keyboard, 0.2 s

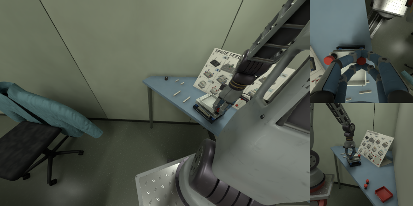R 338 414 345, 0 100 0, -86 0 -51, 0, tips 18 -6 146, 18 5 146, -18 5 147, -18 -5 146. Base. Camera 527, 0 73 69, 100 0 0

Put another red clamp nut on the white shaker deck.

> e24 thumb 0 1 -2 index 0 -1 -1 middle 0 -1 -2 ring 0 1 -1
